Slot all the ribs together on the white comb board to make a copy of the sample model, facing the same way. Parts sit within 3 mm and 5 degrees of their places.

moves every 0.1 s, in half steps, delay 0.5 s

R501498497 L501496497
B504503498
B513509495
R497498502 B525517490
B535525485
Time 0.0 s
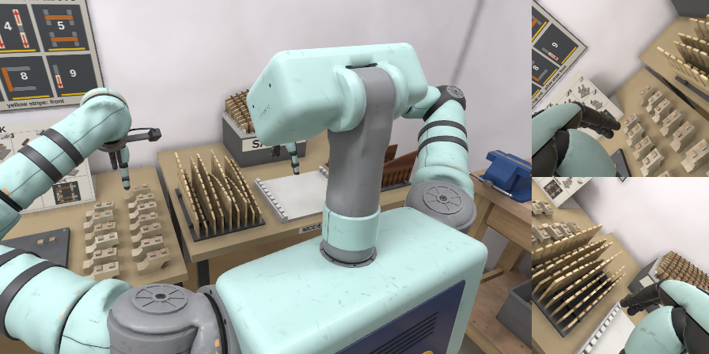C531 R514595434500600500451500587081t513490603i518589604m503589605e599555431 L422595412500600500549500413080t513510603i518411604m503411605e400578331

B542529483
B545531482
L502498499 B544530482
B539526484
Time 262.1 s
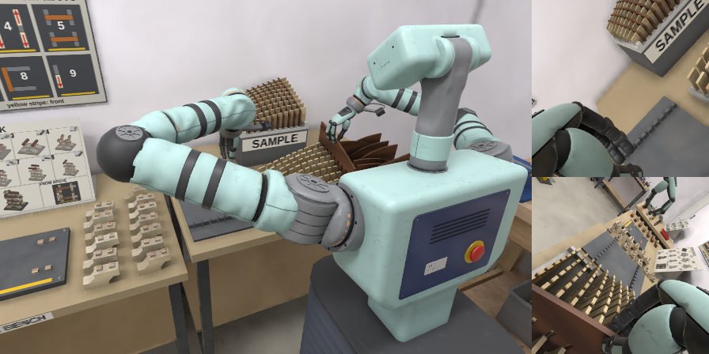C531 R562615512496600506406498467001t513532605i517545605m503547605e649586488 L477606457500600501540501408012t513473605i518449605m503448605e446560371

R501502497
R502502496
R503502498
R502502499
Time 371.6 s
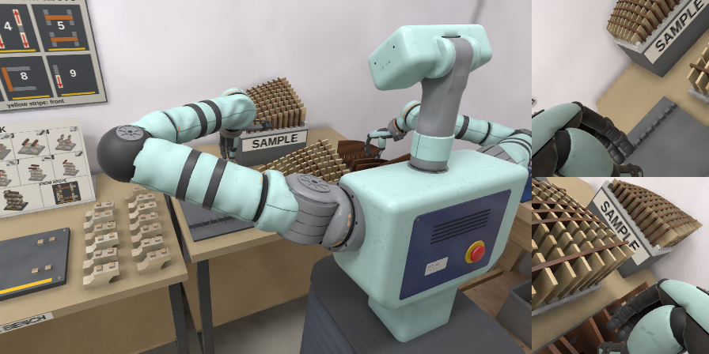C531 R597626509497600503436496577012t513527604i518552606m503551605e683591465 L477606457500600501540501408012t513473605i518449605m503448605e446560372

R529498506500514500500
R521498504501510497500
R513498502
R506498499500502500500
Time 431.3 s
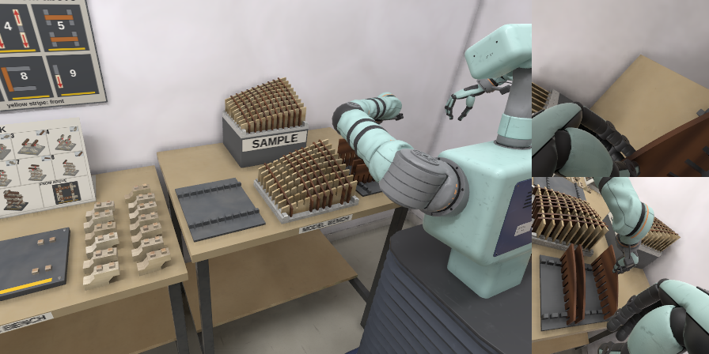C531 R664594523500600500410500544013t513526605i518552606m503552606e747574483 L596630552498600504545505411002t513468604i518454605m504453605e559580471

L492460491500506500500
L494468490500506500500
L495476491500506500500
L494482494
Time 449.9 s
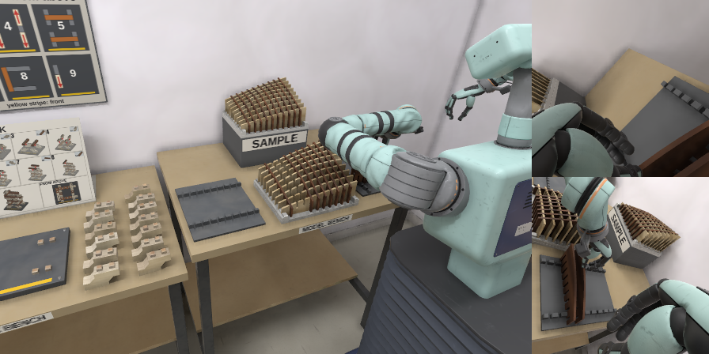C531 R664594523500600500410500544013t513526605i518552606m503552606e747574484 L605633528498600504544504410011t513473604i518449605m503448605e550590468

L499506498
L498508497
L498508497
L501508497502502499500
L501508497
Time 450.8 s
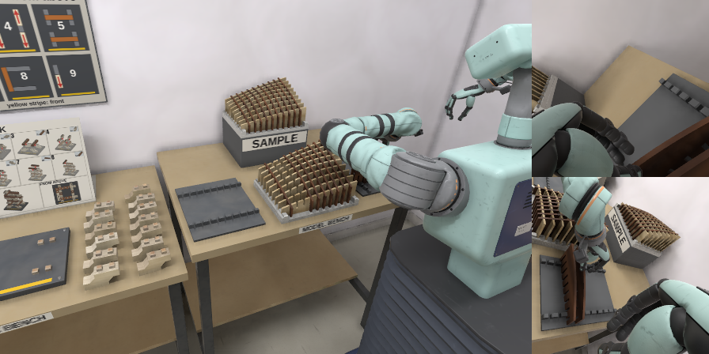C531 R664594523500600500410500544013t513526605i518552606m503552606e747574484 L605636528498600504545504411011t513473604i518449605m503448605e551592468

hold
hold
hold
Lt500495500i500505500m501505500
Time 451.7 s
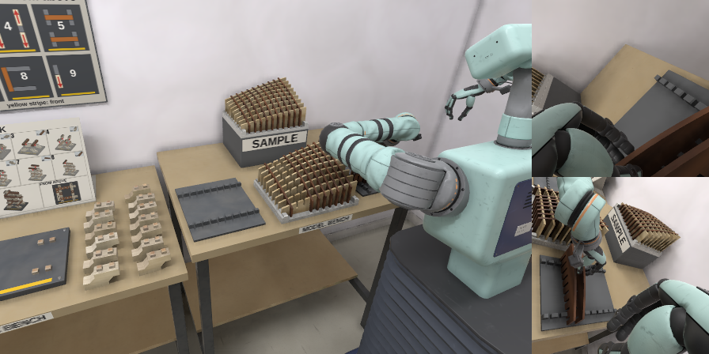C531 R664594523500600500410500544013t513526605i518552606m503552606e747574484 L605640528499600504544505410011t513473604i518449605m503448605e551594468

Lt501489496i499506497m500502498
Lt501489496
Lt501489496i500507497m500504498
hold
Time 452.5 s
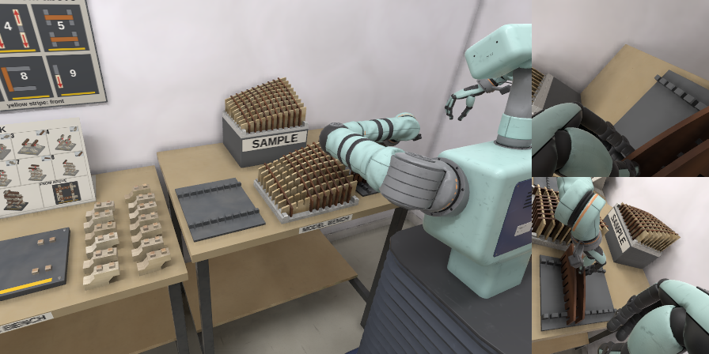C531 R664594523500600500410500544013t513526605i518552606m503552606e747574484 L605640528499600504544505410002t513468604i518454606m503453605e551594468

L501492497
L501488497
L499484498
L498478497
L498468497
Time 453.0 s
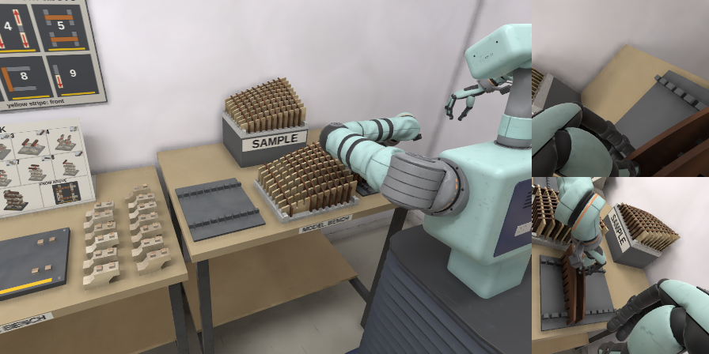C531 R664594523500600500410500544013t513526605i518552606m503552606e747574484 L605640528499600504544505410002t513468604i518454605m503453605e551594468

L498462497
L497456495
L497450495
L496446498500502500500
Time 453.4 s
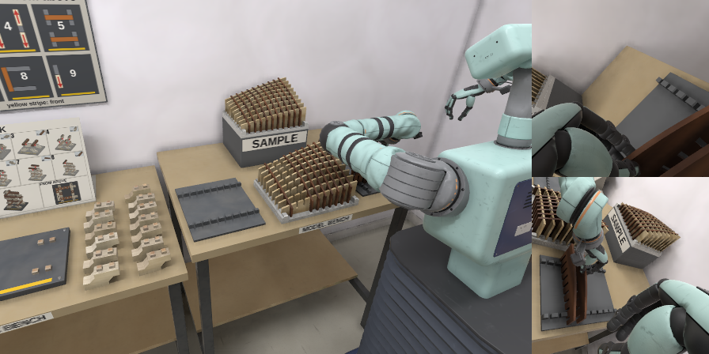C531 R664594523500600500410500544013t513526605i518552606m503552606e747574484 L605637528498600505544505410002t513468604i518454605m503453605e551593468

L494446497500504500500
L493450495500504500500
L491456492500504500500
L491462492500504500500
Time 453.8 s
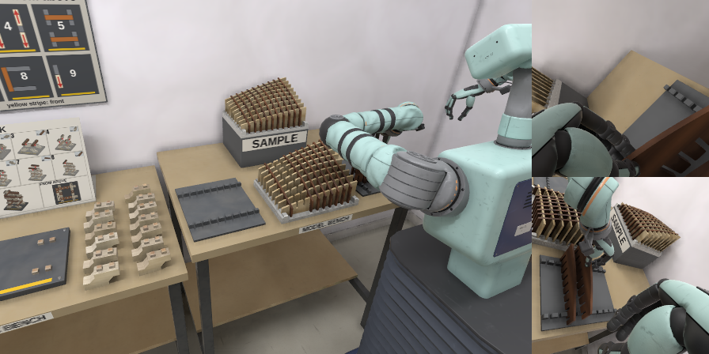C531 R664594523500600500410500544013t513526605i518552606m503552606e747574484 L605629528499600505544505410002t513468604i518454605m503453605e551589468

L489468493500504500500
L492476493500504500500
L494482494500504500500
hold
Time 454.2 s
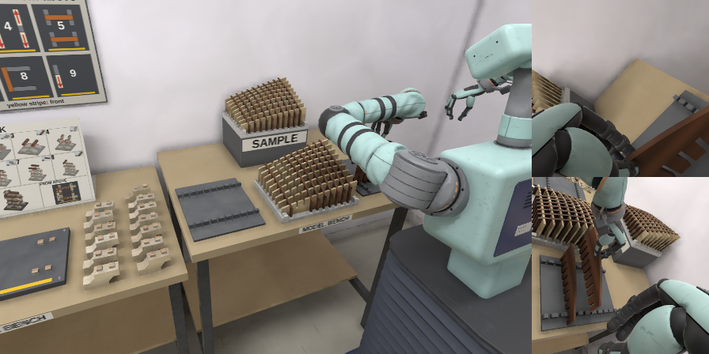C531 R664594523500600500410500544013t513526605i518552606m503552606e747574484 L604618528499600505542505409002t513468604i518454605m503453605e549582468

hold
L499496498
hold
hold
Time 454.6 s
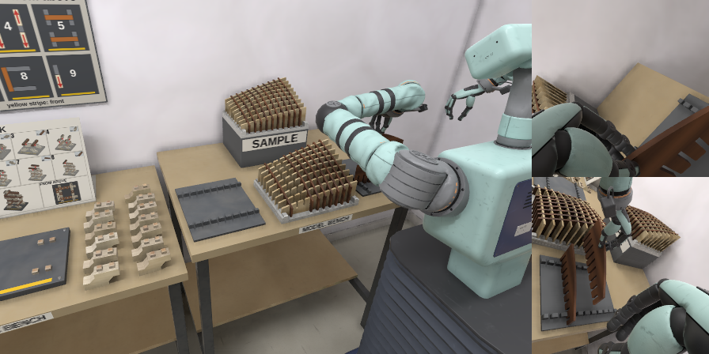C531 R664594523500600500410500544013t513526605i518552606m503552606e747574484 L602613527499600505539505408002t513468604i518454605m503453605e547579467

L497492495
L497488495500502500500
L494482494500504500500
L492478493500506500500
L486472492500506500500
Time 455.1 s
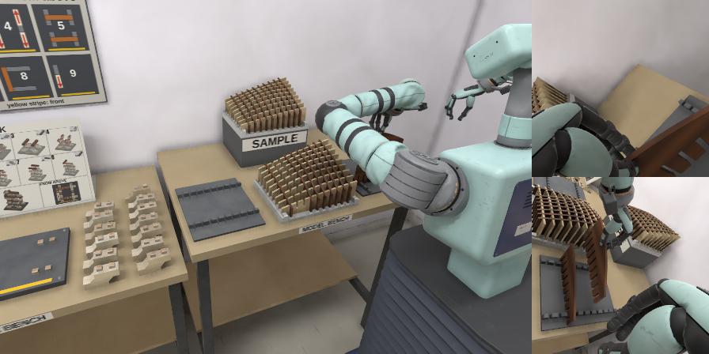C531 R664594523500600500410500544013t513526605i518552606m503552606e747574484 L602612527499600505538505408002t513468604i518454605m503453605e546578467

L481468490500508500500
L477464488500512500500
L472462484500516500500
L464466481500520500500
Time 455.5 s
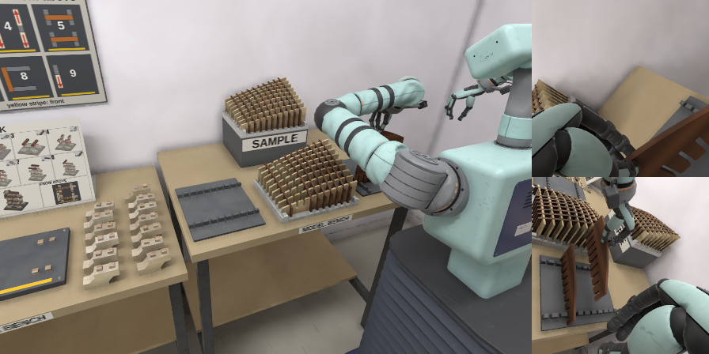C531 R664594523500600500410500544013t513526605i518552606m503552606e747574484 L601610526499600505536505407002t513468604i518454605m503453605e545577466

L459472480500522500500
L453480478498524501500
L449486479498526501500
L448492477501526502500
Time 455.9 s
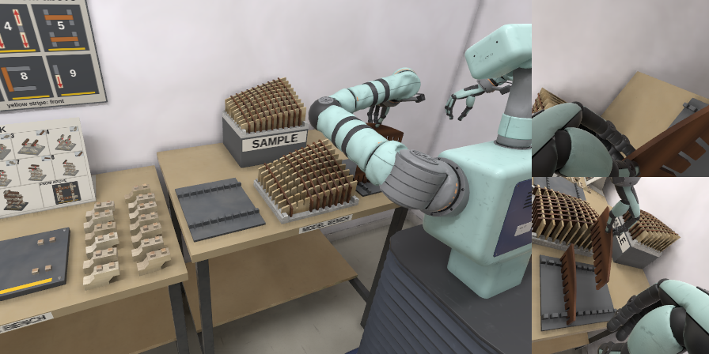C531 R664594523500600500410500544013t513526605i518552606m503552606e747574484 L597603525499600505529505404002t513468604i518454605m503453605e541575464

L448496477501528502500e457538465
L449498479498528501500
L450500478498526501500
L450498478500526500500
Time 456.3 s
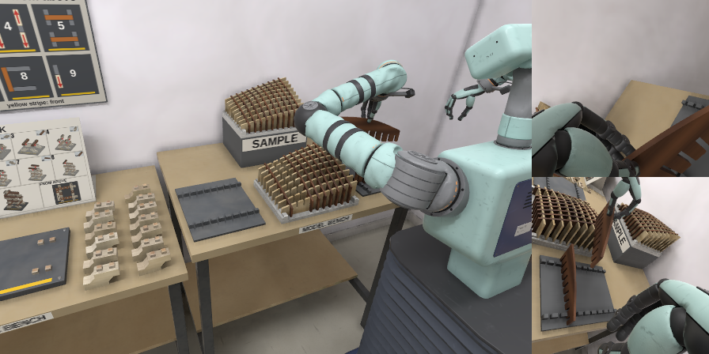C531 R664594523500600500410500544013t513526605i518552606m503552606e747574484 L587598521500600504511504401002t513468604i518454605m503453605e531576458

L450500478500528500500
L450500478498528501500
L448502477498526501500
L449502479500526500500
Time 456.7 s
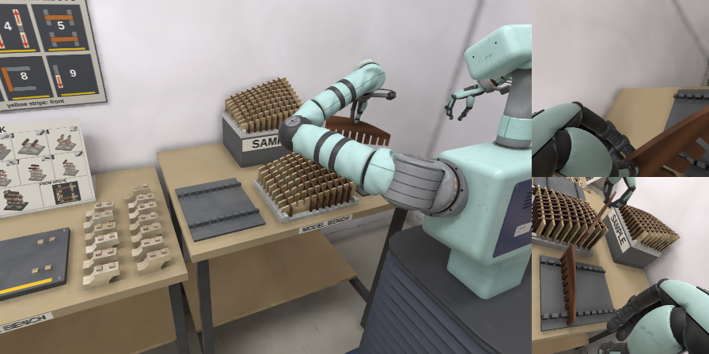C531 R664594523500600500410500544013t513526605i518552606m503552606e747574484 L576598516500600505490505401002t513468604i518454605m503453605e521583449

L450502478500528500500
L452504477498528501500e489524472
L454506476498526501500
L452508477501526502500
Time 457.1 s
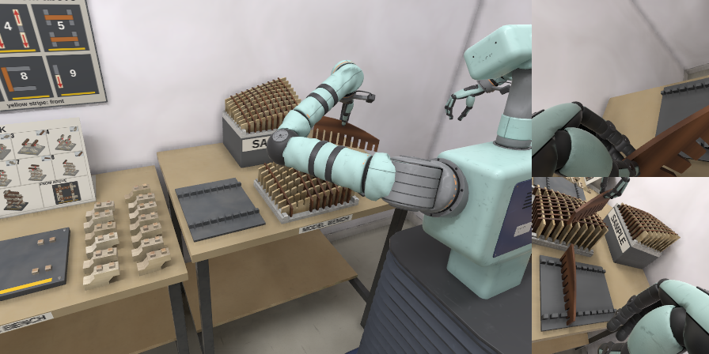C531 R664594523500600500410500544013t513526605i518552606m503552606e747574484 L565598512500600504469504405002t513468604i518454605m503453605e514589440

L450510478499528503500
L450510478498528501500
L451510475498526501500
L451512475498526501500
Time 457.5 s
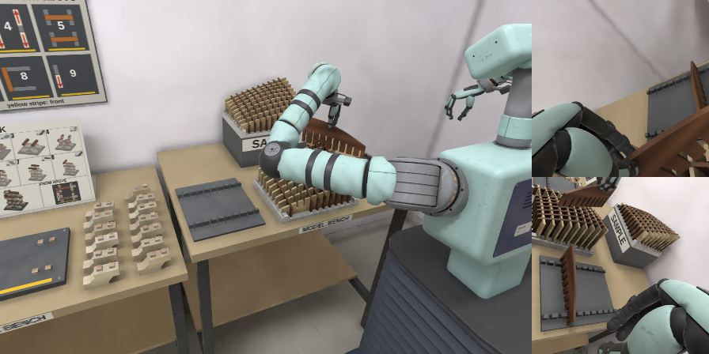C531 R664594523500600500410500544013t513526605i518552606m503552606e747574484 L554600507501600504450504414002t513468604i518454605m503453605e509593433

L452512477500526500500
L456514479500524500500
L462512482499522503500
L466512485499520503500
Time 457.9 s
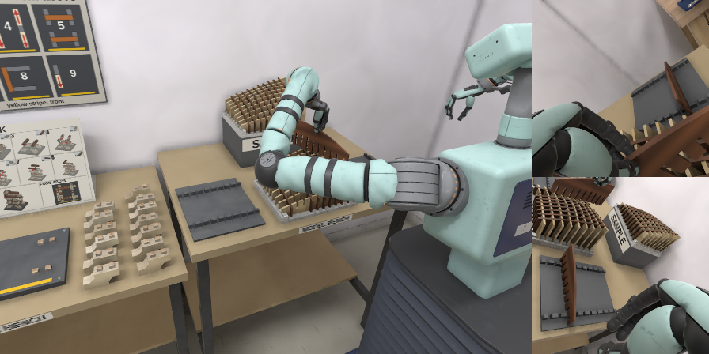C531 R664594523500600500410500544013t513526605i518552606m503552606e747574484 L544603503502600504433504426002t513468604i518454605m503453605e507597426

L468512488498518501500
L473514490498514501500t502489496
L481516490500512500500
L487514489501508502500e503514501
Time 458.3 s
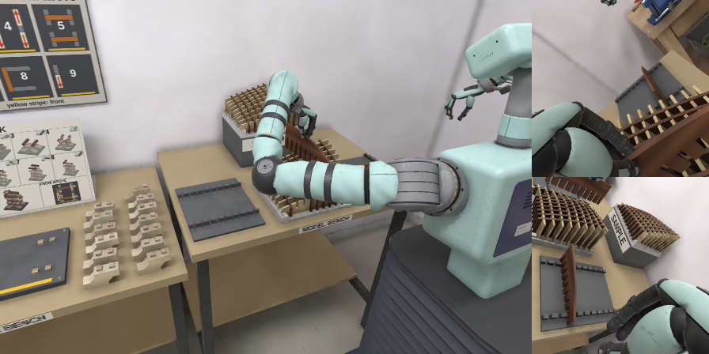C531 R664594523500600500410500544013t513526605i518552606m503552606e747574483 L533606498502600504420504441002t513468604i518454605m503453605e505598422

L491512492501506502500
L494508494
L498504497498502501500
hold
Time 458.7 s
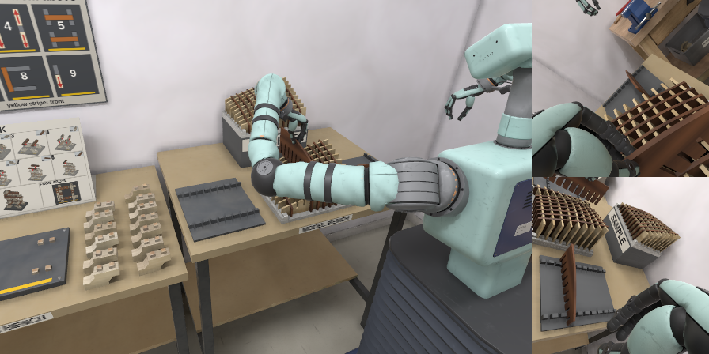C531 R664594523500600500410500544013t513526605i518552606m503552606e747574483 L527610496502600503413503451001t513468604i518454605m503453605e505599421

hold
L501496497
hold
hold
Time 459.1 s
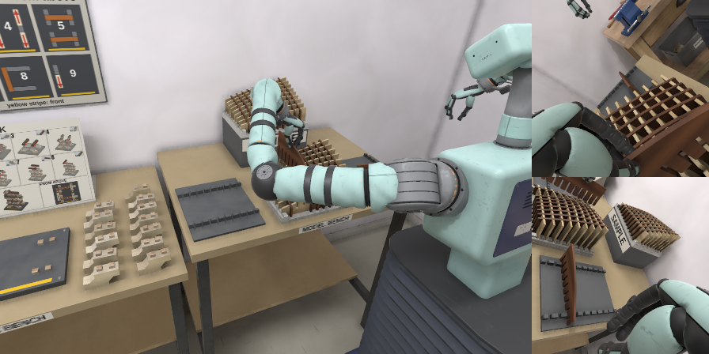C531 R664594523501600500410501544013t513526605i518552606m503552606e747574483 L525613495502600503411503455001t513468604i518454605m503453605e505601420

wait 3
L502498499
hold
hold
L501496497
L501496497502500499500
L501498497
L499500498502502499500
L498502497
L498502497
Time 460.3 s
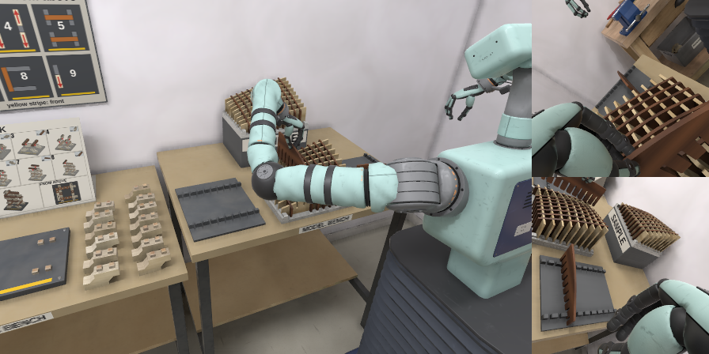C531 R664594523501600500410501544013t513526605i518552606m503552606e747574483 L525613495501600502411502455001t513468604i518454605m503453605e506601420

hold
L499498498
hold
hold
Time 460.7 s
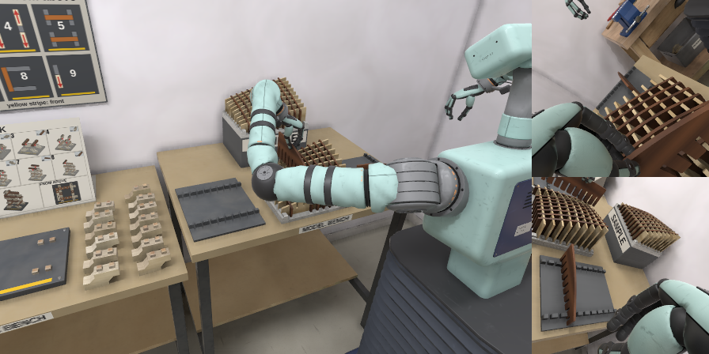C531 R664594523501600500410500544013t513526605i518552606m503552606e747574483 L525614495502600504410504456001t513468604i518454605m503453605e506602420

L501496497502502499500
L501498497
L501502497
L501502497499500498500
L501500497
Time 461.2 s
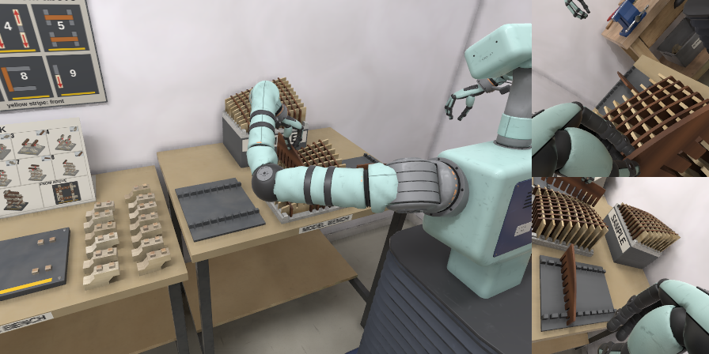C531 R664594523501600500410500544013t513526605i518552606m503552606e747574483 L524614495502600504410504456001t513468604i518454605m503453605e506602420

L501502497
L501504497
L501506497t500489496
L501506497
